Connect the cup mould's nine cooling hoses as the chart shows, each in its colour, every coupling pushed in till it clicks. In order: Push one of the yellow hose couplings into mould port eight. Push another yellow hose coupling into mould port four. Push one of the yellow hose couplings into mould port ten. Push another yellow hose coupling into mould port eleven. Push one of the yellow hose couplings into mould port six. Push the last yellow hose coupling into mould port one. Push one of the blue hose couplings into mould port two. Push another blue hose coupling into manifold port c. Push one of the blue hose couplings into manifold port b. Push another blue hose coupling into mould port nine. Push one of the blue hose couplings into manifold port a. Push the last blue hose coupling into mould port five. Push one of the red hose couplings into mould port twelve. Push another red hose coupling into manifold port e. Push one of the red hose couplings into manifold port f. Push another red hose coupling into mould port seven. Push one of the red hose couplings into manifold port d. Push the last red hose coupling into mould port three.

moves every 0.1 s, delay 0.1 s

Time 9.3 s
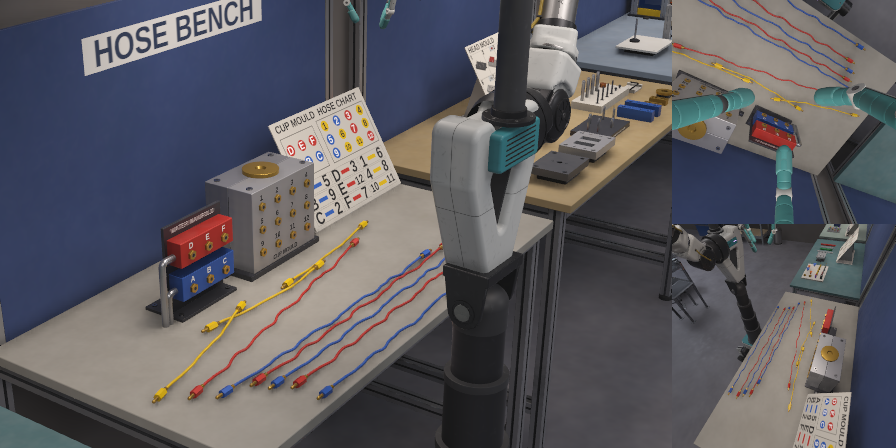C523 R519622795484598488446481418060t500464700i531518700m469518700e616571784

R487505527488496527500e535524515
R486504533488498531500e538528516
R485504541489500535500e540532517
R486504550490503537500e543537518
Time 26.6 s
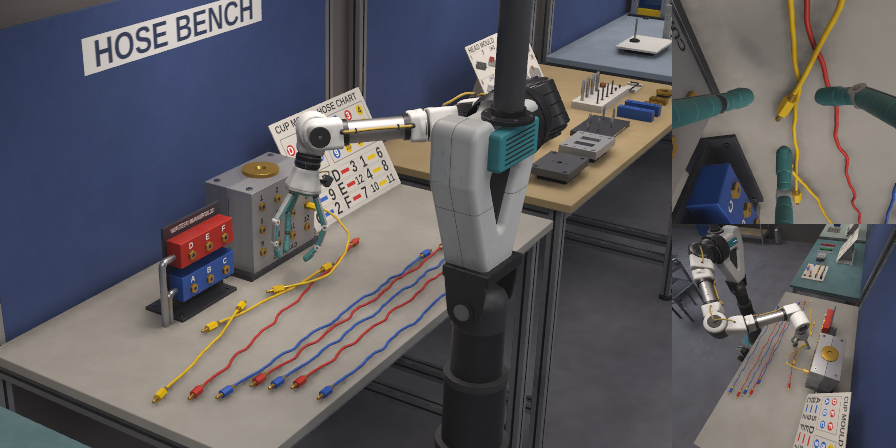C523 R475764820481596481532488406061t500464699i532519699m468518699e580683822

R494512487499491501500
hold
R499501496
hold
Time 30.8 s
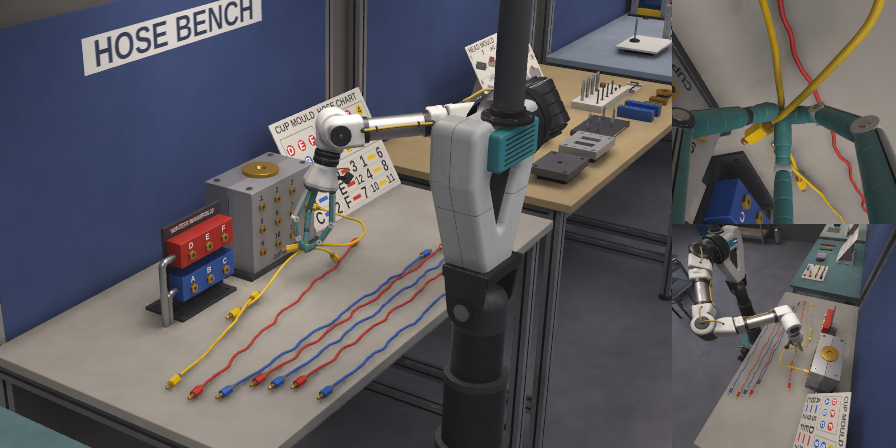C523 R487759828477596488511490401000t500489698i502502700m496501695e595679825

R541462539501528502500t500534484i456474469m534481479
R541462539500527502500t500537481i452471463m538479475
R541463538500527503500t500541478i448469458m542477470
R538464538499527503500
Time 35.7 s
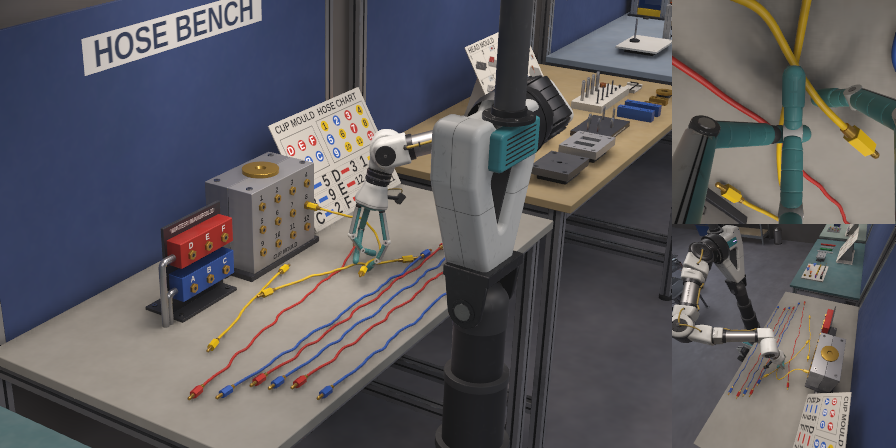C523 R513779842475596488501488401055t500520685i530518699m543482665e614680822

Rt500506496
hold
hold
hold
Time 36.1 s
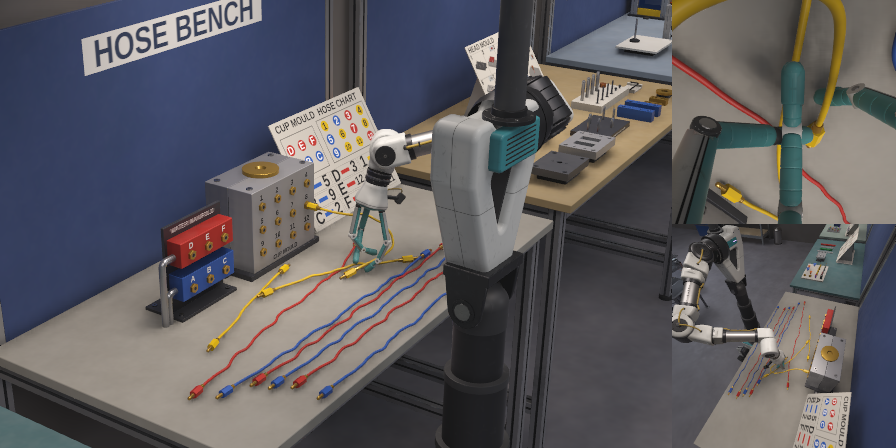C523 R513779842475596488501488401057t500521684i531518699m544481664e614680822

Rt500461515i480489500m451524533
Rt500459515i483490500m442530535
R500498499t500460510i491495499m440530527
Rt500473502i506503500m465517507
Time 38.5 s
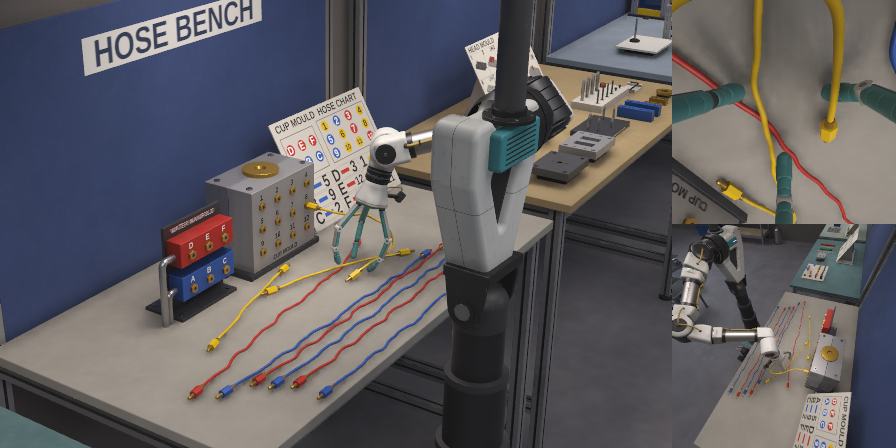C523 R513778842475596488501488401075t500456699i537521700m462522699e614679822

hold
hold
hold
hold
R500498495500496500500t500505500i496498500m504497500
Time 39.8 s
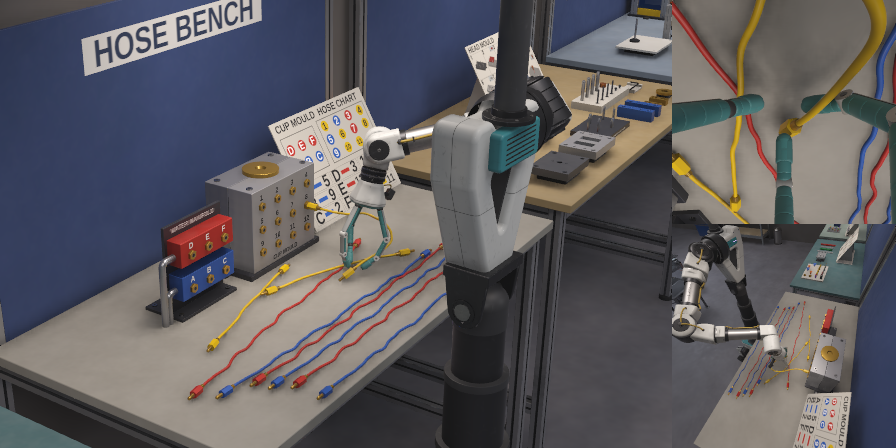C523 R512776834481596479539488409050t500467699i527516699m474515699e610679823

R510482498500475499500i508505502
R510480501500476500500i505502501
R510481501500477500500
R508484501500481500500i500499500
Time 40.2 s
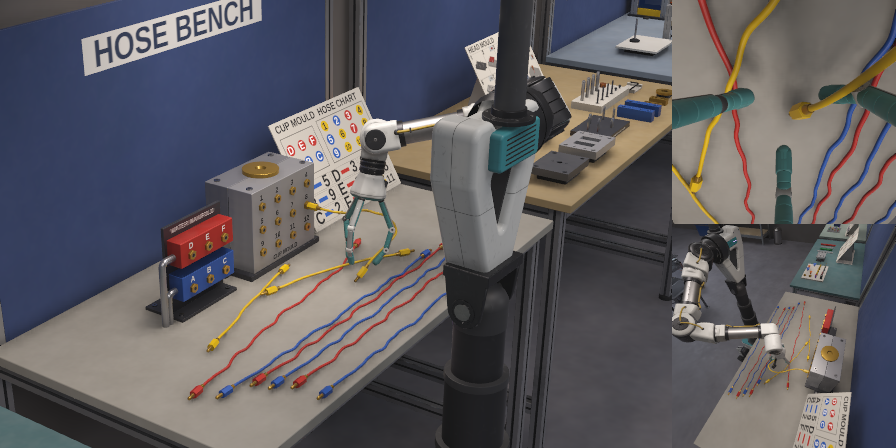C523 R516771834487596475561488421063t500464699i536521700m469518699e610677824

R507487501500485500500i498499500
hold
R502495499500495500500i497498499
hold
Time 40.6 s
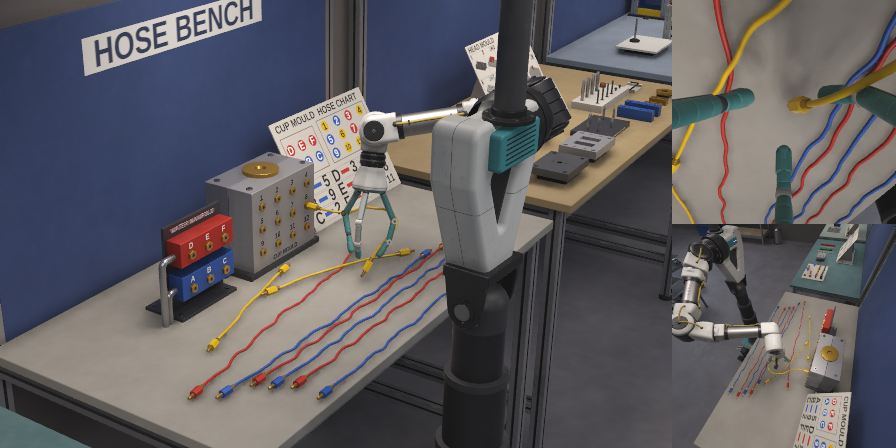C523 R517769834490596474570488429062t500464699i534520700m469518699e609676824

Ri498498499
Ri498498499
Ri498499500
hold
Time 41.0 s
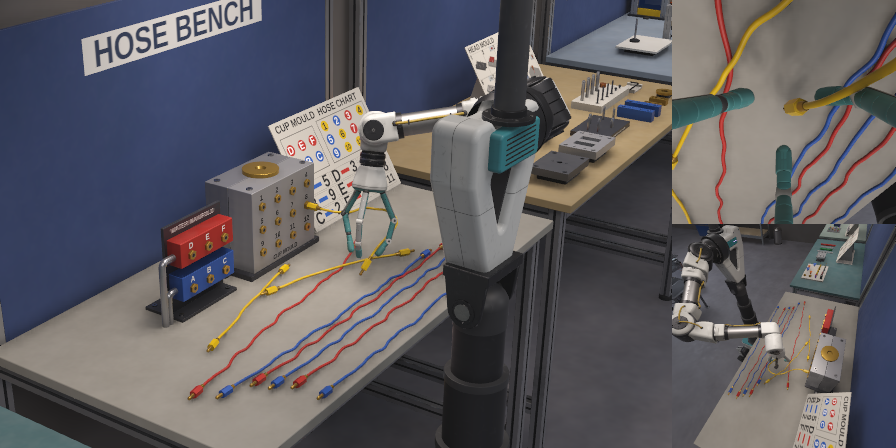C523 R517768834490596474571488430059t500464699i531518699m469518699e609676824

hold
hold
R501503498i500499500
R502507497
R503512495
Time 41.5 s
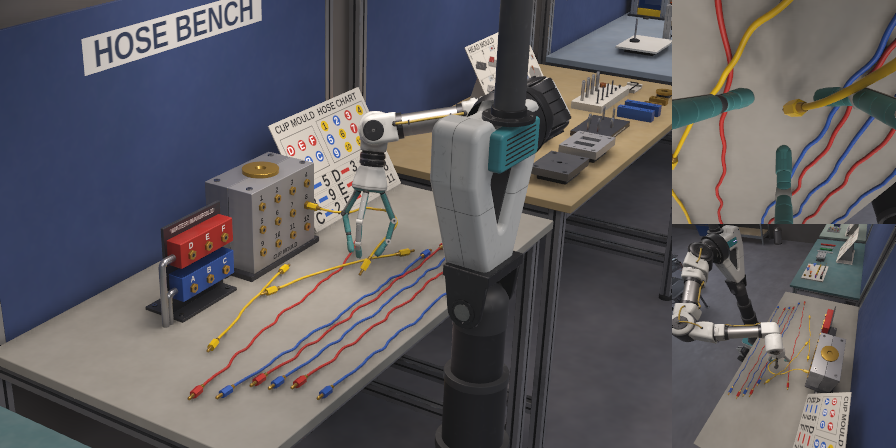C523 R518769834490596474571488430059t500464699i531518699m469518699e609676824

R505514493
R508512490
R510508488
R511504486
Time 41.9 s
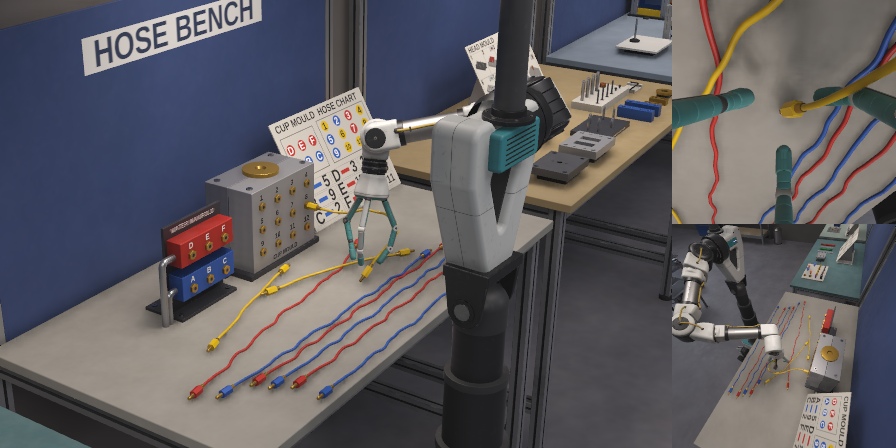C523 R519773832490596474571488430059t500464699i531518699m469518699e611677824

R512502485500500499500
R508498487502499497500i501500500
R504492492505499494500
R500487495508498492500
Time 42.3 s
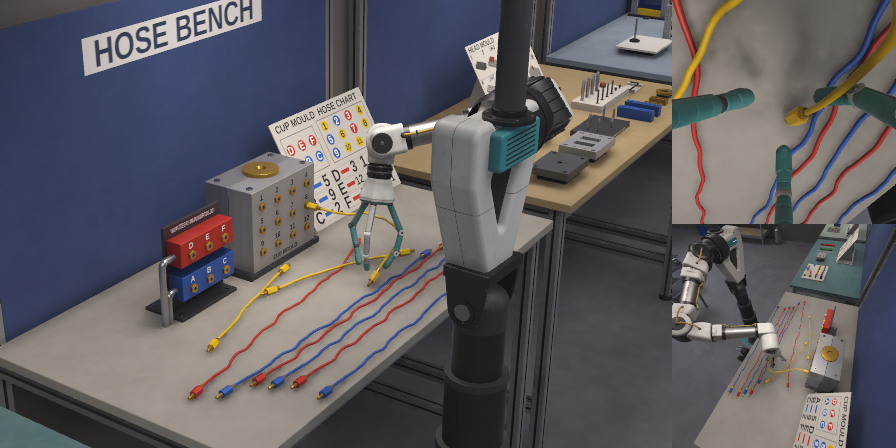C523 R522774829492596474571488430059t500464699i531518699m469518699e613677823

R498485496509498490500
R498486496508498490500
R498488497507498491500
R499491498
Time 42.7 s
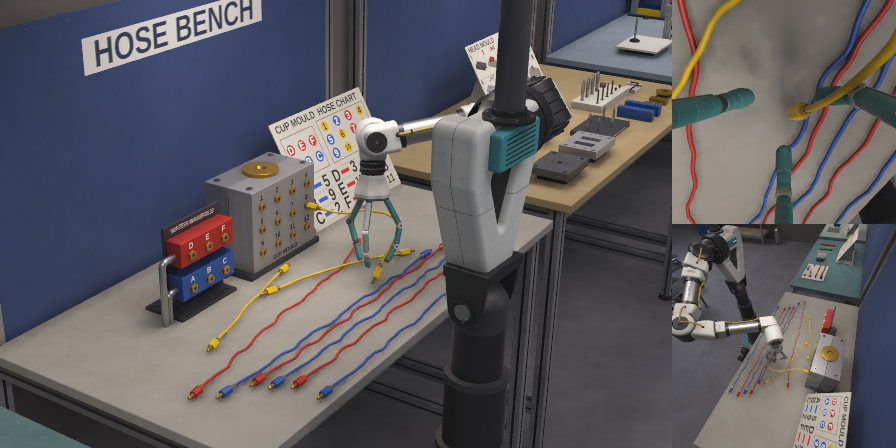C523 R522770829502599483571486431060t500464699i532518700m469518699e609677824

R500494498i500501500
hold
R500497498501500499500
hold
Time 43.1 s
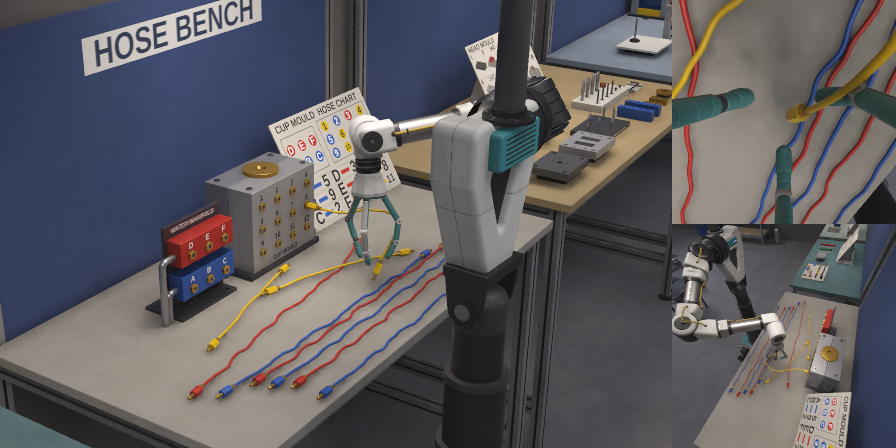C523 R523769829505599485571486431060t500464699i532519700m469518699e607677824

Ri500499500
R500499499
hold
Rt500497500i502501500m497502500
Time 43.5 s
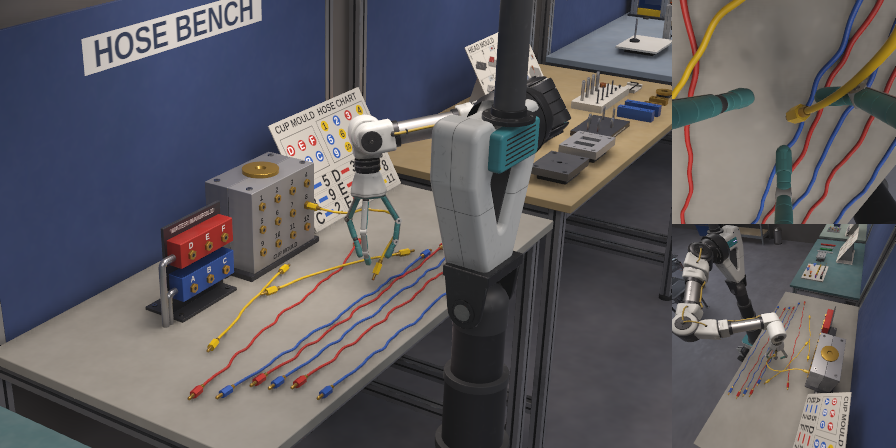C523 R523769829506599486571486431060t500464699i532519700m469518699e607677824

R500502498t500491500i508504500m493505500
R500505498t500486500i515508500m488507500
R500508498t500484500i520511499m486508500
R500509499t500487500i519510499m488507500
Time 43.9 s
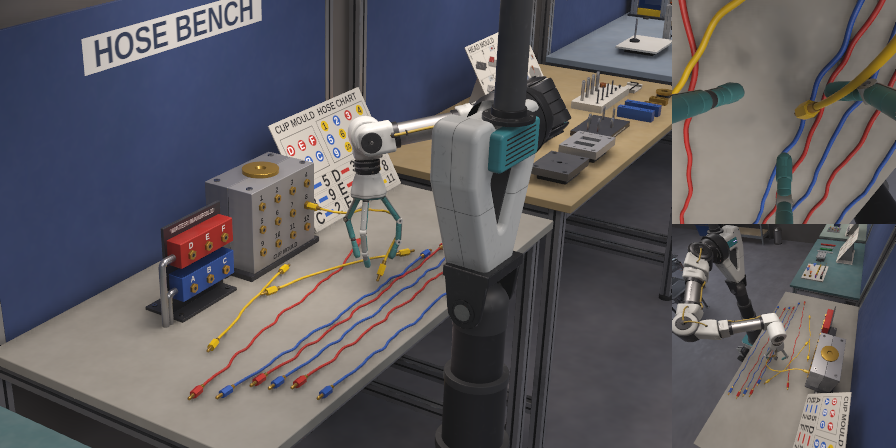C523 R522770829506599486571486431091t500449699i547527700m457525700e607677824

R501509499i513507499
R501509498
R502507496502500498500i502501499
R503504494504499496500i495497500
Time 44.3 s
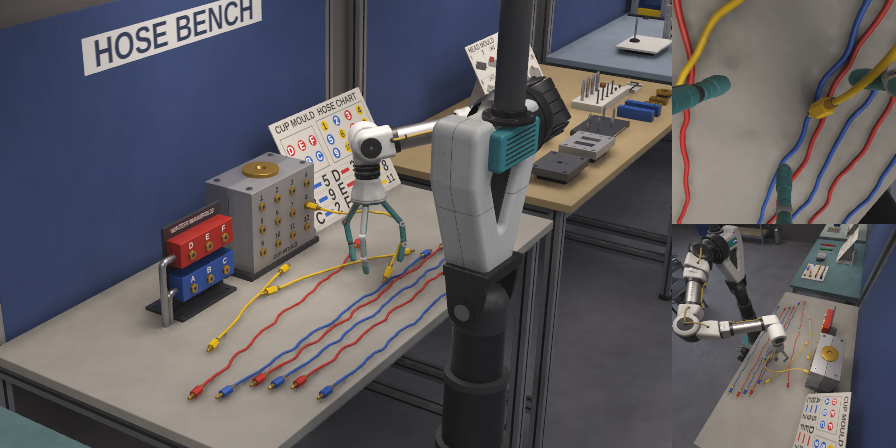C523 R523773829506599486571486431110t500442699i559534698m450529699e606679824

R504501492505499495500i492496501
R505500490506499494500i492495501e494499501
R505499490506499494500i494497501
R505499490506499493500i496498501
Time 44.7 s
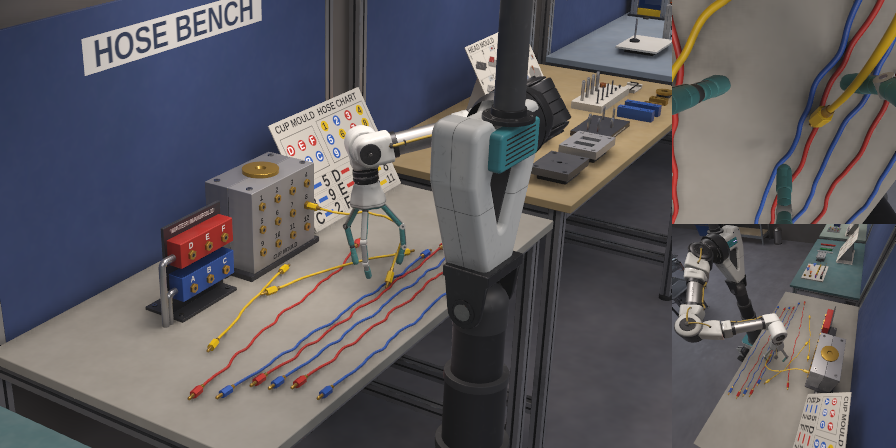C523 R524774827512599491571486431104t500442699i550529699m450529699e605679824

R504499491505498494500
R504500491504499495500i499499500
R503499494503499496500i501500499
Ri502501499
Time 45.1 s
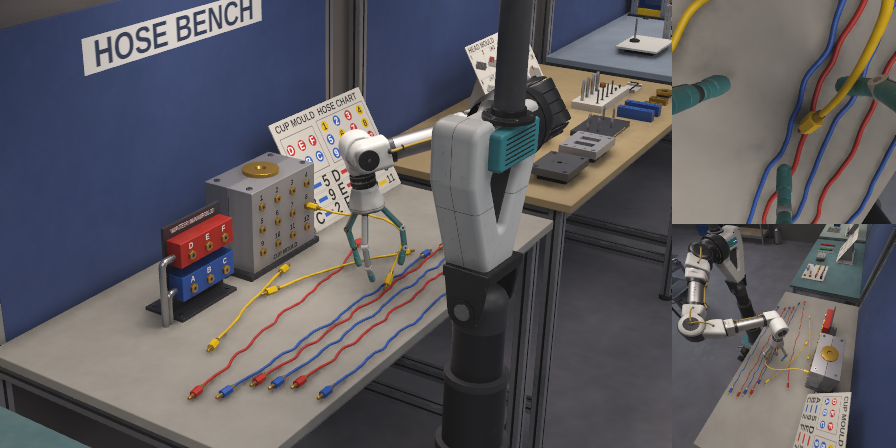C523 R526774825517598496571485431102t500442699i548528700m450529699e602680824

Ri502501500
hold
hold
hold
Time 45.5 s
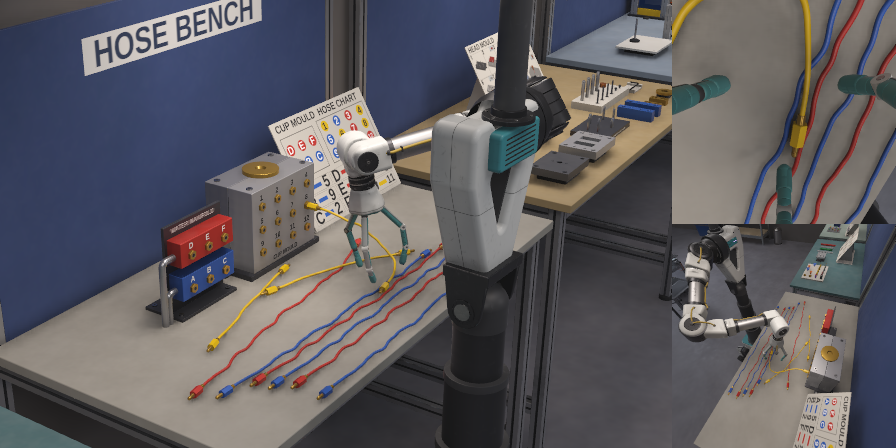C523 R526774825519598497571484431104t500442699i550529700m450529699e602680824

hold
R501499498500498501500t500506500i495497500m505497500
R502499497500496502500t500511500i491494500m510494500
R504498495499493503500t500512500i490494500m510494500
R505498494499491503500t500512500i490494500m510494500
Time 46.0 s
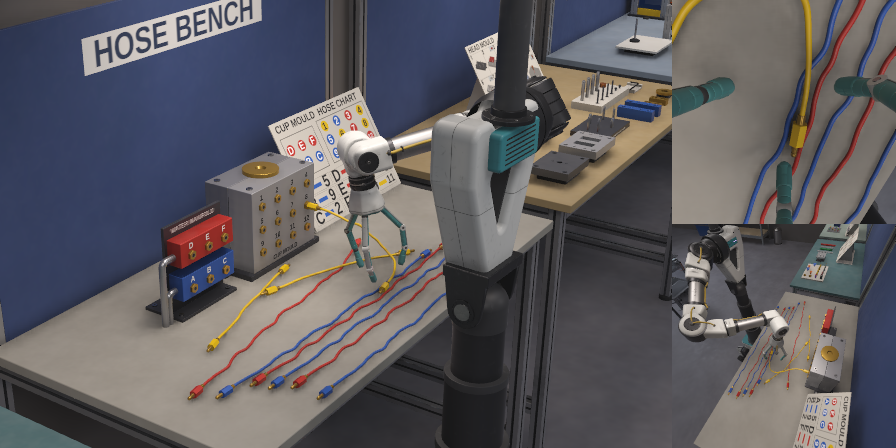C523 R526774825518598497572485432092t500448699i546526700m455526699e602680824

R506498494499489504500t500512500i490494500m510494500
R506498494499489504500t500512500i489494500m510494500
R506498494499488505500t500512500i489494500m510494500
R506497494499488504500t500510500i490494500m510494500
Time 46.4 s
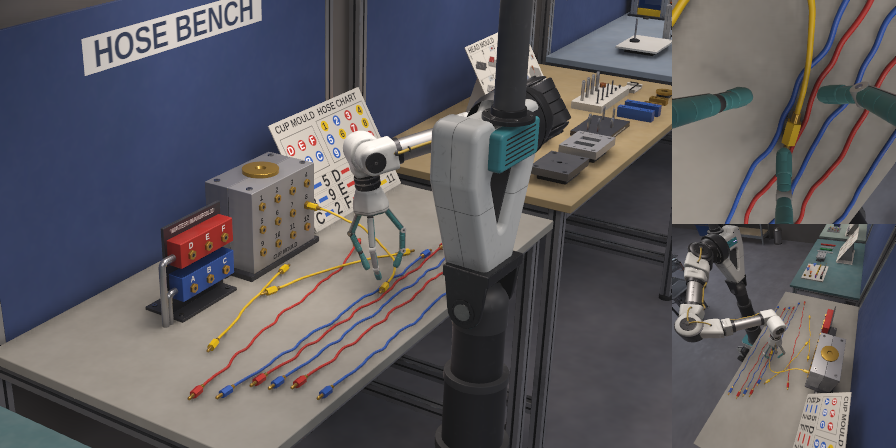C523 R528774823514599498580487441057t500466699i531518700m469518700e607678824

R506497494500488504500t500511497i486492496m514492496
R505497493500488504500t500501500i498499500m501499500
R505498493500488504500t500503499i495497499m504498499
R506498493499488504500t500517495i480488493m520488493
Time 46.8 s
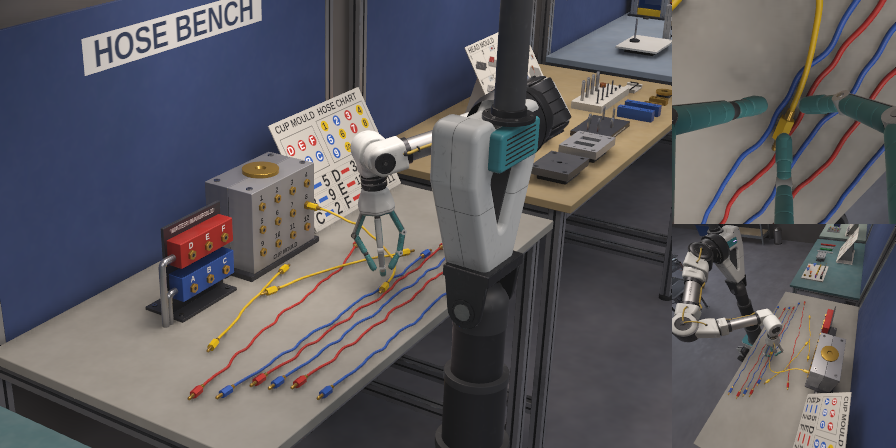C523 R529774822510599499587491452035t500475699i520512698m479512698e611677824

R506498494500488504500t500499501i502501501m499501501
R506497494500489504500m492505503
R505497494500489505500
R505497494500489504500
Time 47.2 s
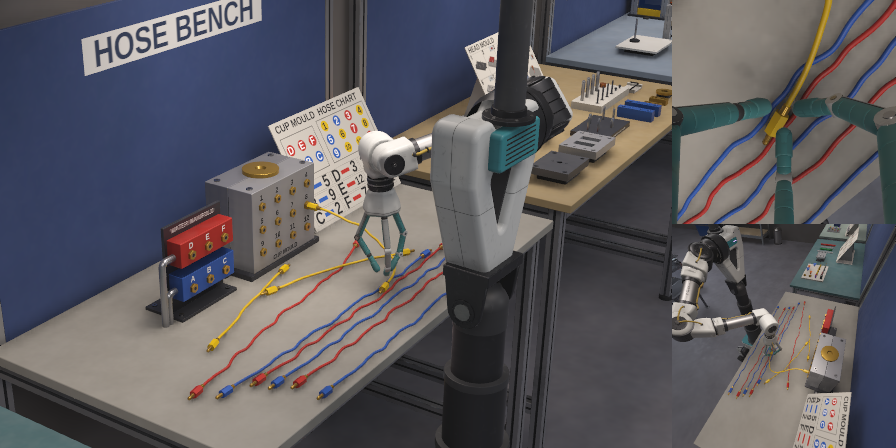C523 R530773820506600499592494462030t500477699i518510699m482510698e614676823

R505499494500488504500
R505500494500489504500
R504504495500491503500
R503506496500494502500
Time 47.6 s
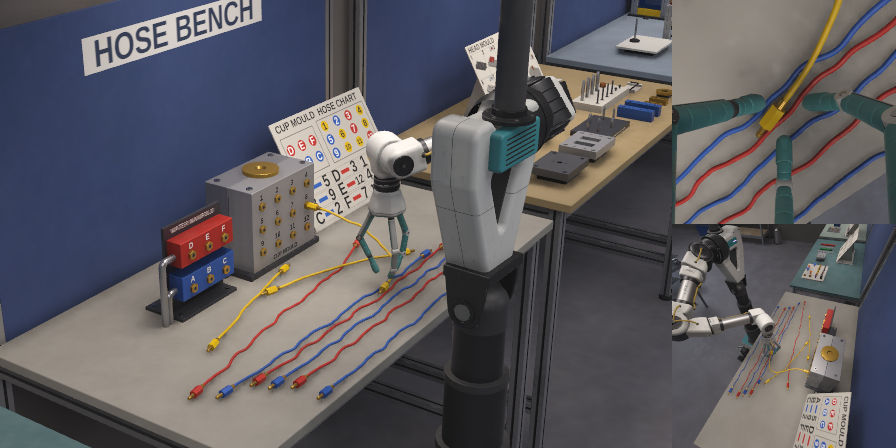C523 R532773819502600500597498474038t500475700i522512700m478513699e618674822

R502508497
R501509498
R501510498
R500510498
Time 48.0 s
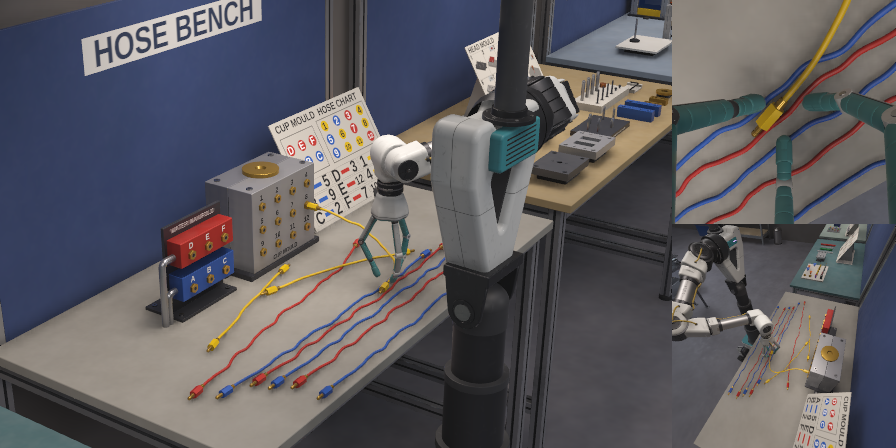C523 R532776818501600500597499478038t500475700i522512700m478513699e619675822

R500509498
R499507499
R495504501
R490501503
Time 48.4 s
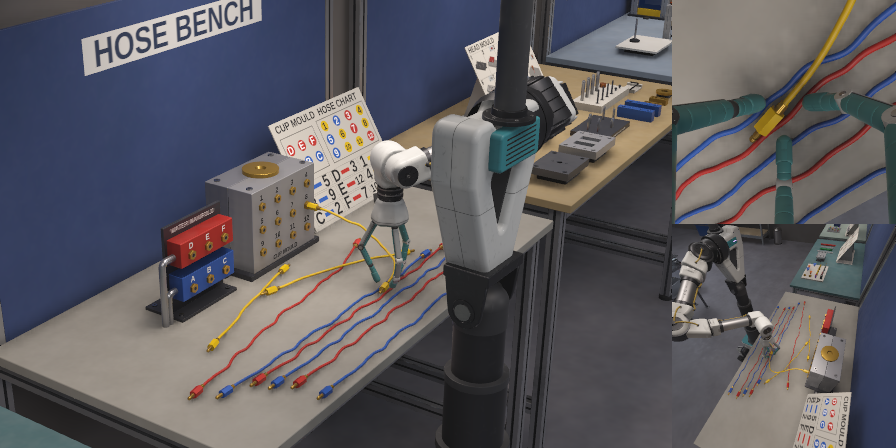C523 R532779818501600500598499478038t500475700i522512700m478513699e618676822

R485499505
R483498506
R483499506
R483499506
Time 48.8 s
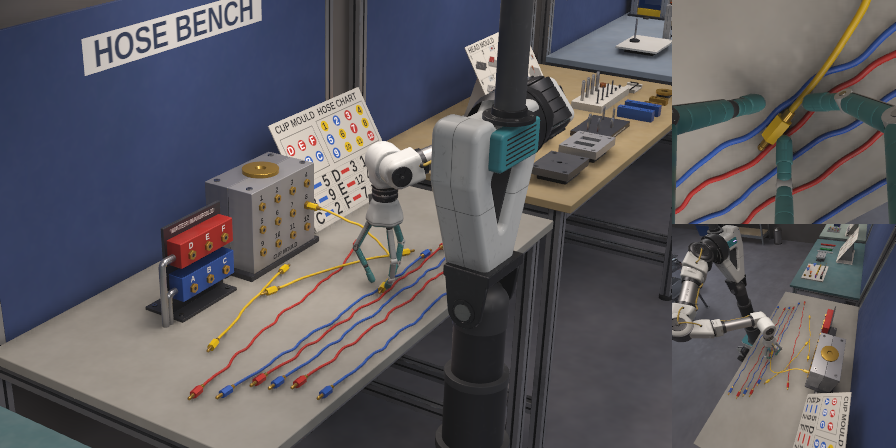C523 R528779820501600500597499478038t500475700i522513700m478513699e614678823

R482499506
R482498506
R482499506
R482499506
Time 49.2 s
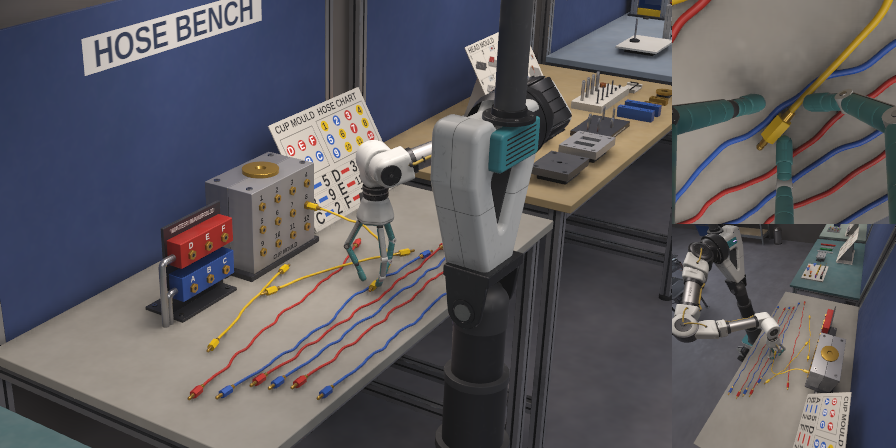C523 R523779822501600500597499478038t500475700i522513700m478513699e609680823

R484499505
R486497504
R493492503498503501500
R499486501495506501500
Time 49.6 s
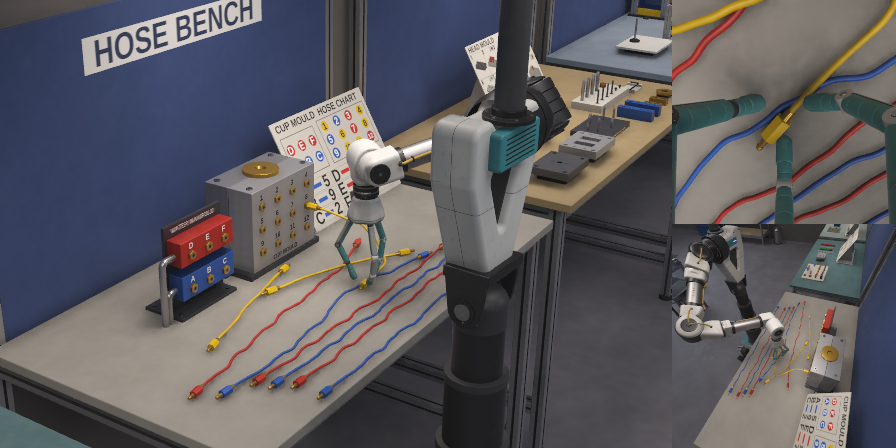C523 R518779824501600500597499478038t500475700i522513700m478513699e605681823

R504485501491512501500
R506488501487516501500
R507492501485520500500
R507494502484521499500
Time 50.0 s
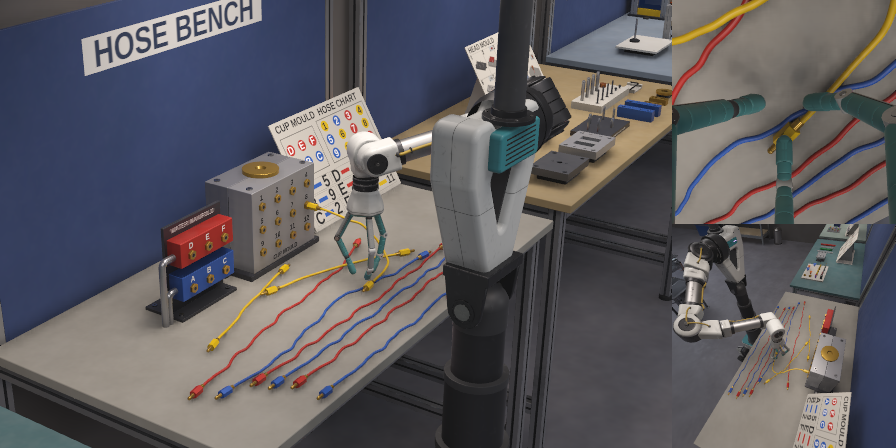C523 R518776824499600490594498467038t500475700i522513700m478513699e608678824

R506495501485520498500
R505495501486517498500
R503496500490512498500
hold
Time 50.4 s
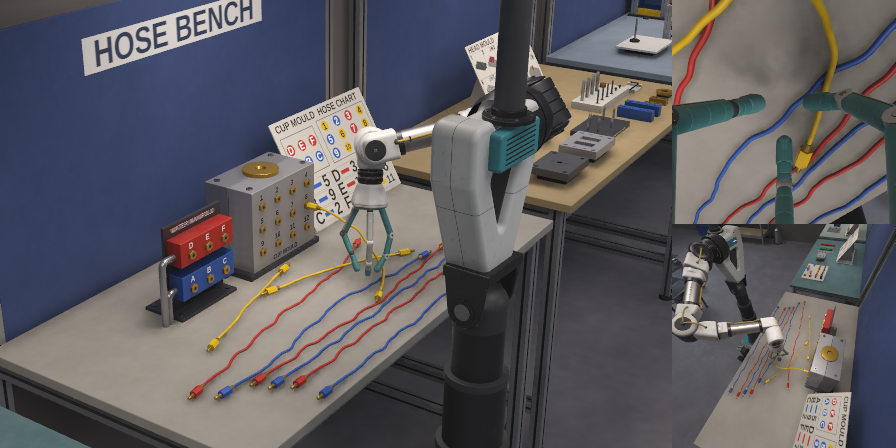C523 R520775824497597475585490449038t500475700i522513700m478513699e609678824

hold
hold
hold
hold
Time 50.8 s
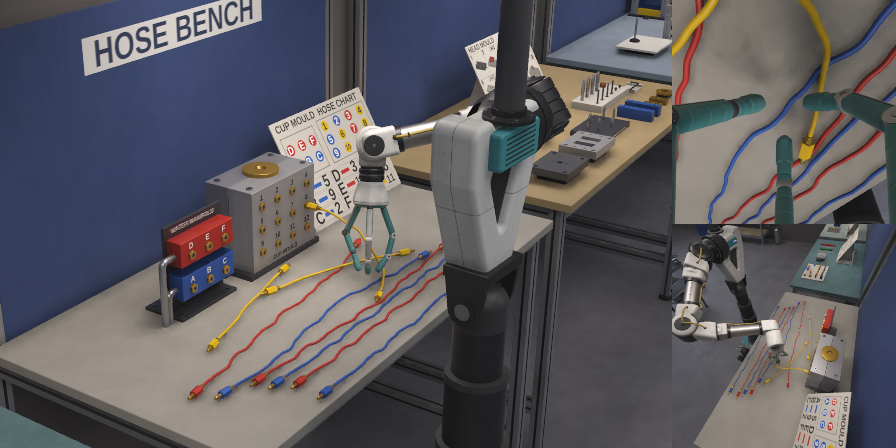C523 R520774824497596472583487446038t500475700i522513700m478513699e609678824

R502494496501497500500t500494500i505503500m495503500
R503489492501494500500t500489500i509505500m490505500
R505486485501489500500i508505500
R507487480501484500500
R509489476500481500500e501493502
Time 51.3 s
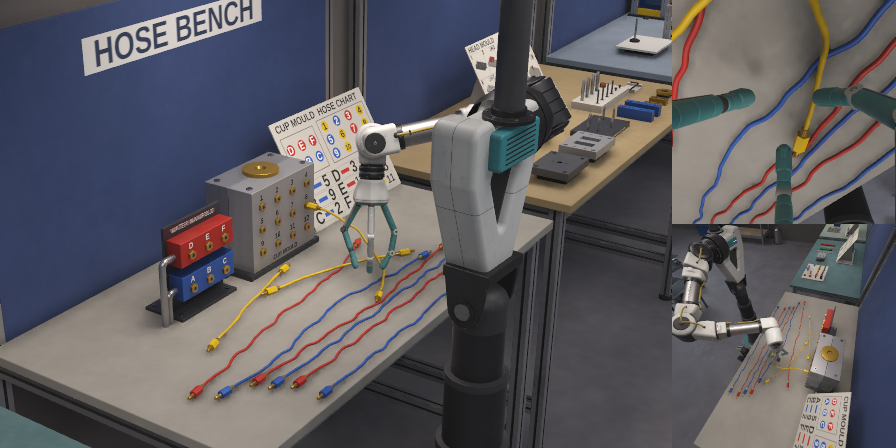C523 R521772822499596473587488452059t500464700i531518700m469518699e609677824

R509491474500479500500e501496501
R509493475500479500500e501496501
R508493476500480500500
R507494479499484500500
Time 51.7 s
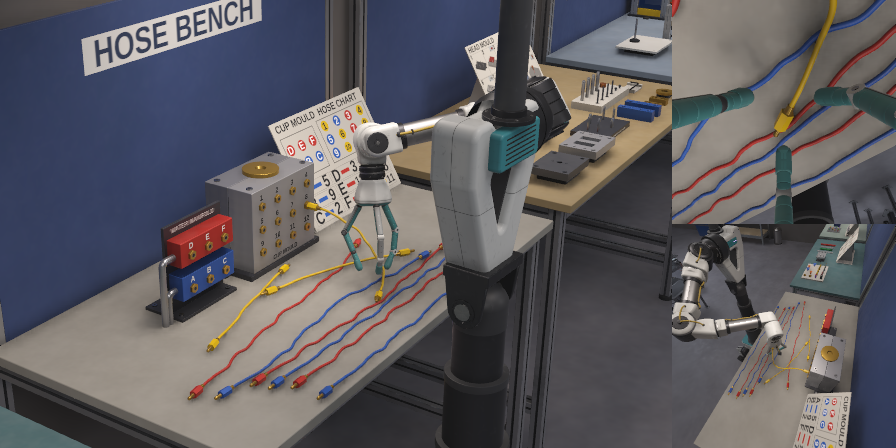C523 R525769814505596473596488474060t500464700i531518700m468518699e610675824

R506495483499487500500
hold
hold
hold
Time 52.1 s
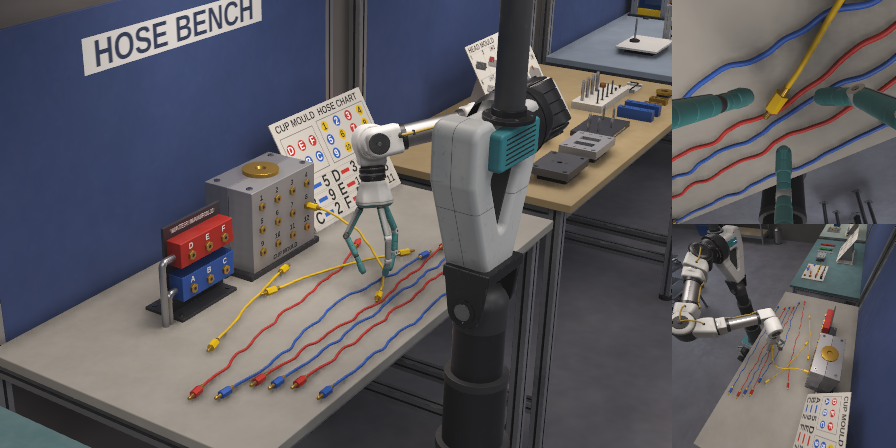C523 R526768810508596473598488484060t500464700i531518700m468518699e609675824

hold
hold
R502510497500499500500t500506500i495497500m505498500
R503521496500498499500t500511500i490494500m510495500
R504531495t500512500i489494500m510494500
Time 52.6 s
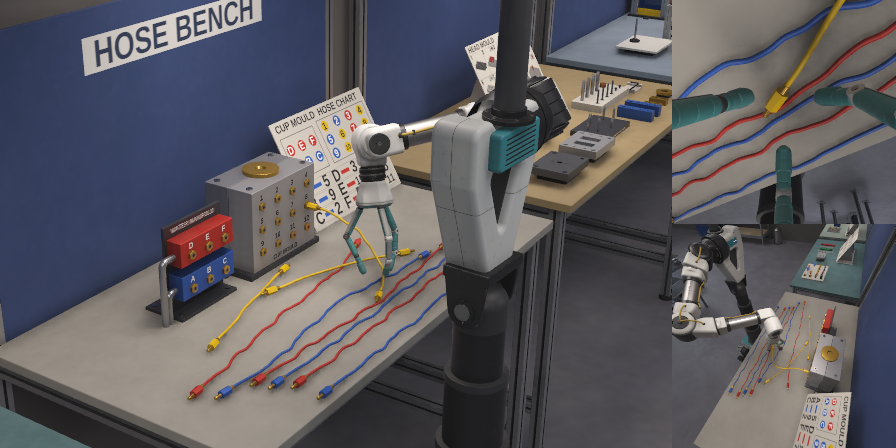C523 R526769810508596473598488485053t500468700i529517700m471517699e609676824

R503532496500498500500t500505499i493496499m506496499
R503528497t500519494i476486491m523486492
R502522498t500501500i498499500m501499500
R501514498t500513497i485491495m515492495
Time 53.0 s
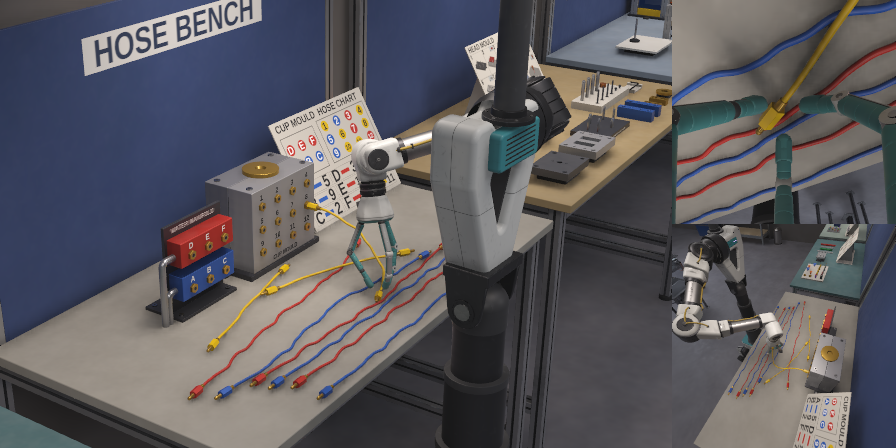C523 R527779809509596473598487487010t500486696i508505695m490505695e608680823

Rt500492503i512507504m490506504
R500502499501500500500
Rt500490503i513507504m488505504
Rm496502501
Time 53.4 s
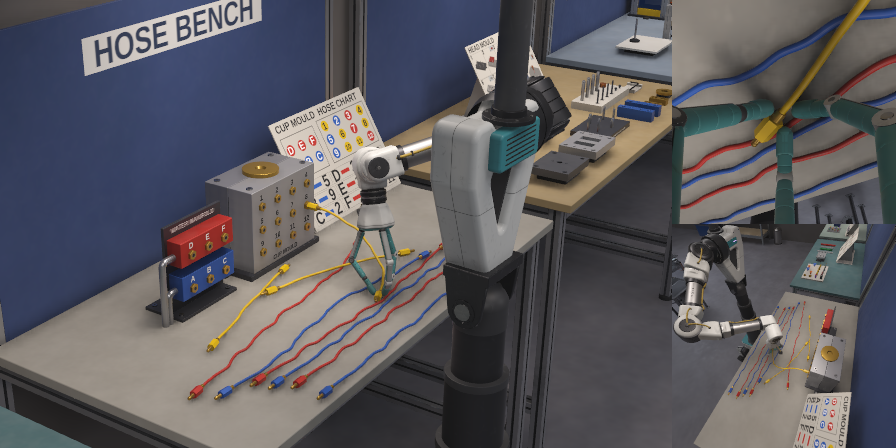C523 R528781809509596473598487487023t500483698i514509698m484510699e608681823

Rt500494502i506502502
Rt500499501i501500501m503498499
R500502499t500503501i498498501m505498500
Rm504498500
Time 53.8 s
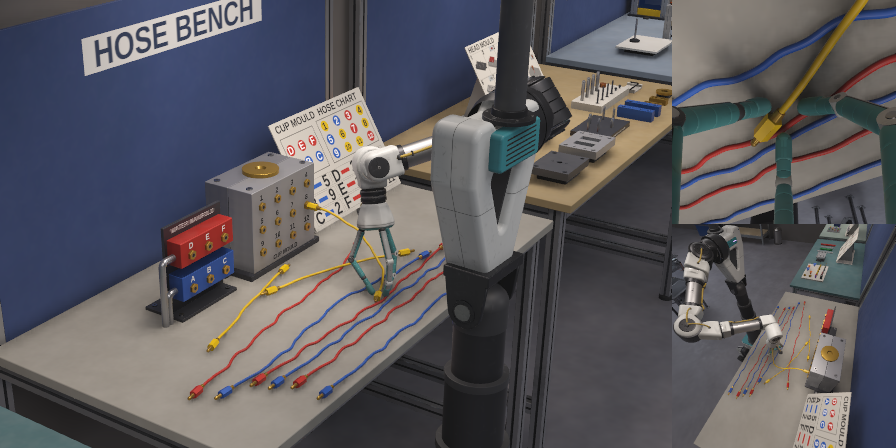C523 R527781809509596474598487487028t500481699i517511699m481511699e607681823

R501503499t500504500i497497500m504498500
Rt500505500i497497500m504497500
R502503498i497497500
Rt500500501m504498500
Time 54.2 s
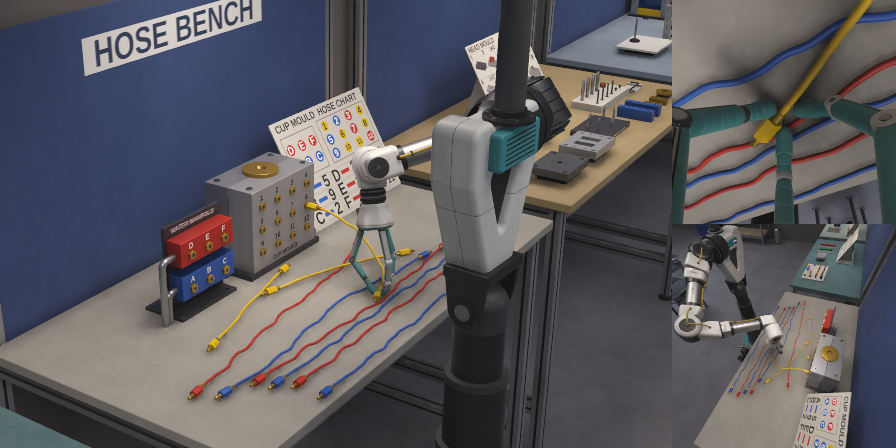C523 R527781809508596474598488487017t500486699i512508699m486508700e607681823

Ri497497501m500500499
Rt500498500
Ri497497500
Ri496497500m499500500
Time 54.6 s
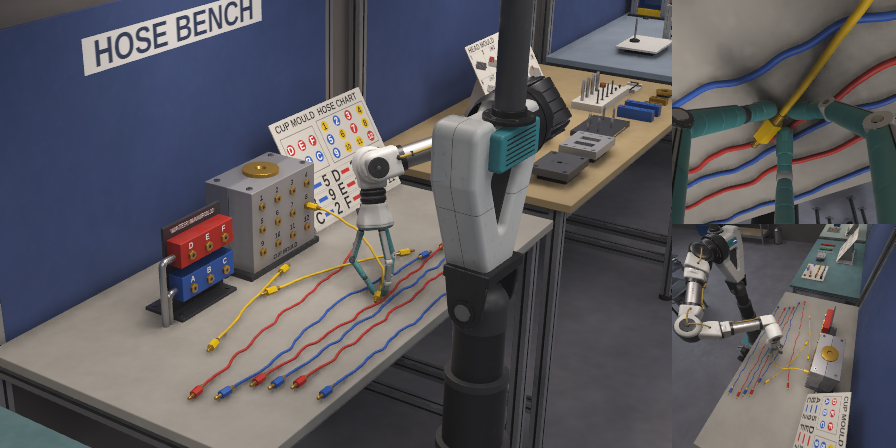C523 R527781809508596474598488487014t500486699i508505699m486509699e607681823

Ri496497500
Rt500498501
Ri496497500
R502500498i496497500
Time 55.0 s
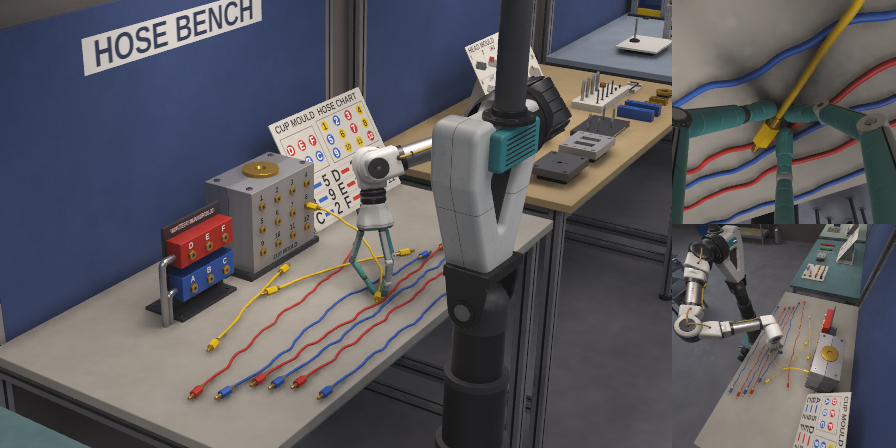C523 R527781809508596474598488487012t500486698i504504700m486509699e607681823

R502488498i496496500
R501474500500502499500i495496500
R498462505502508499500t500516494i480488489m520488492
R496457512504516499500t500530487i465479477m536479482
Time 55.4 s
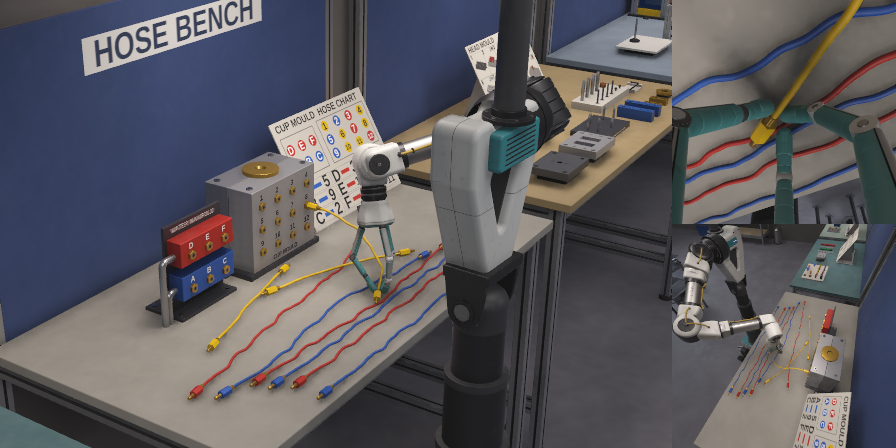C523 R527776810508596474598487485005t500485699i500501700m490506697e609679823

R495462516505522499500t500523491i474484483m524486489
R494468520505525500500t500520493i476485486m516491493
R493475520505526500500
R493478521505527500500
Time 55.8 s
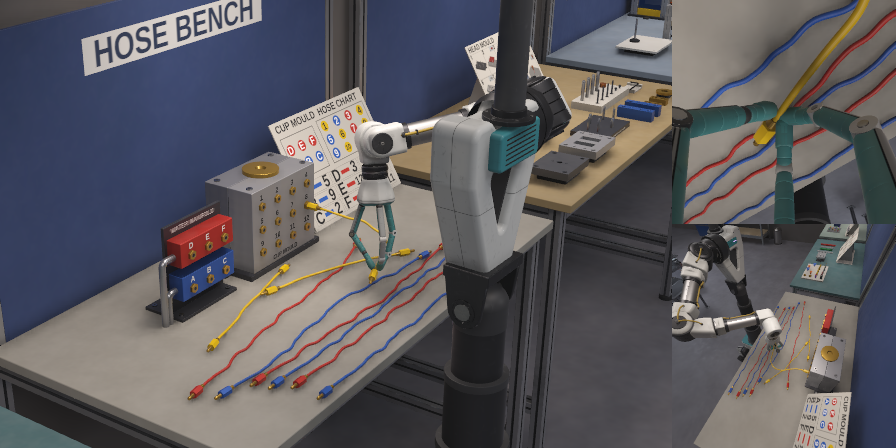C523 R525766816503597477592488462000t500487698i500501699m495503695e612674824

R493480521504527500500i475485485
R493480521504527501500e509488501
R493480522504527501500
R493480521503528502500
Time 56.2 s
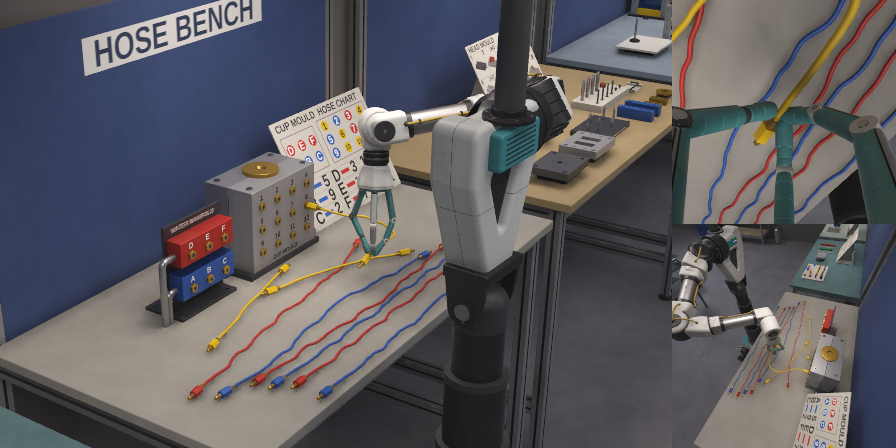C523 R523761822498598481580490440000t500487698i500501699m495503695e614672824

R493480521503528502500
R493481521502528502500
R493481521502527502500
R493481521501527503500
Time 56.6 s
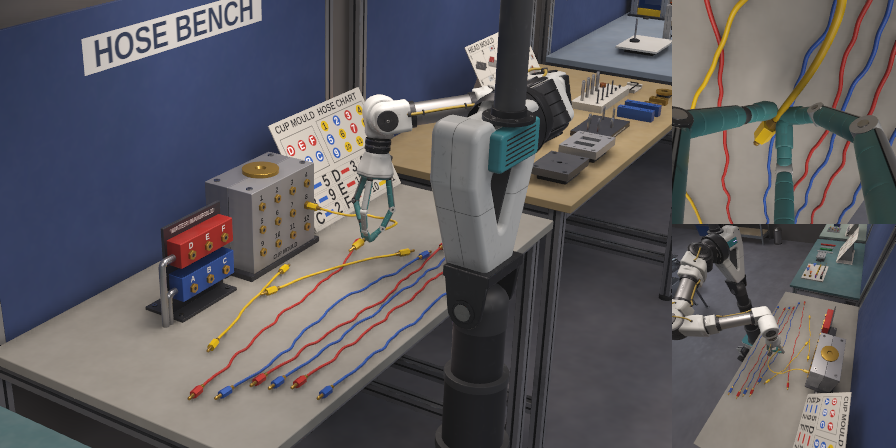C523 R520756829491599485559494420000t500487698i501501699m495503695e616669824

R493481520501527503500
R493481520501527503500
R494481520500527503500
R493481521500527504500
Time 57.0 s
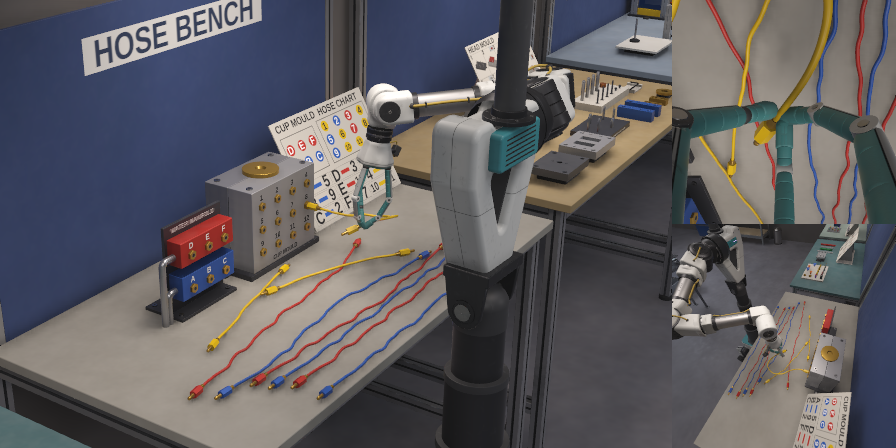C523 R518750837484598490531496405000t500487698i501501699m495503695e618667824

R493480521499527504500
R494481521499527504500
R494481520498527505500
R493481520498527505500
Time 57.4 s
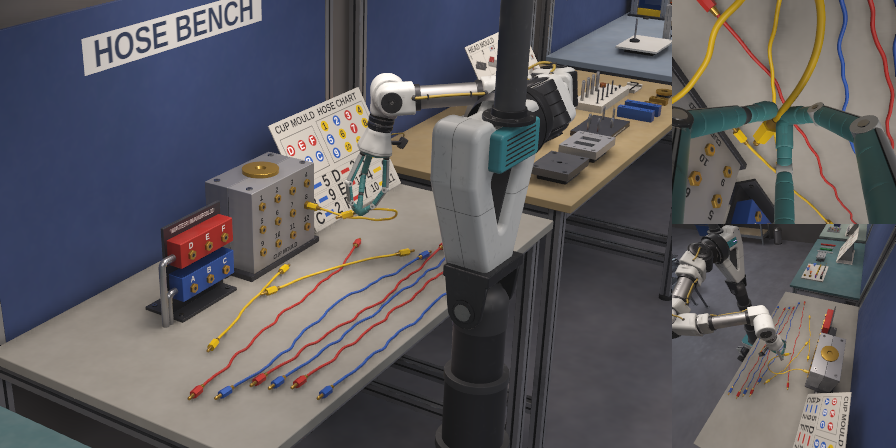C523 R515745844478597494503495400000t500487698i501501699m495503695e620666824

R493482520497527505500
R492483520497527505500
R489485520497527505500
R486488521498527505500
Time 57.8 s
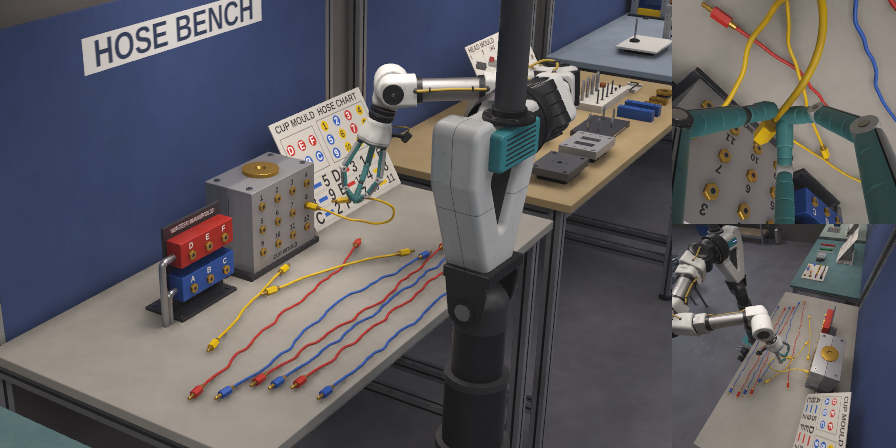C523 R513740850472596498479492403000t500487698i501501699m496503695e621665824

R481494520498526504500e488502503
R478498519499524503500
R477502516499520502500
R480503513500516501500
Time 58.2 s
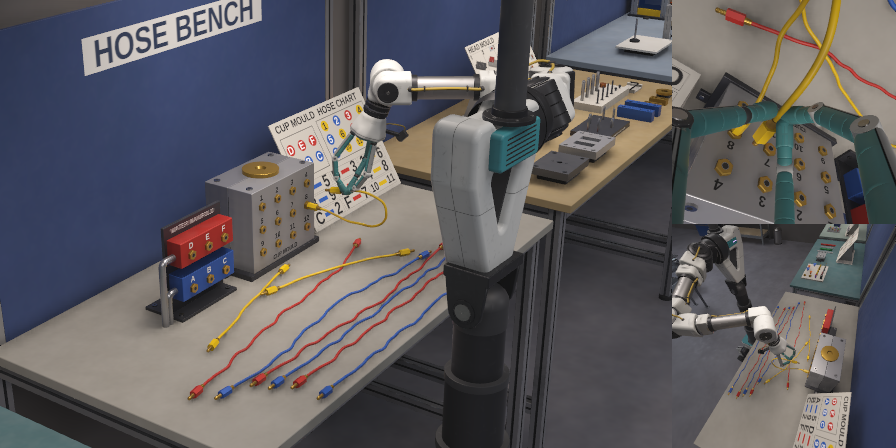C523 R506739857469595504452488413000t500487698i501501699m496503695e616666825

R486502508
R493501503501506500500
hold
hold
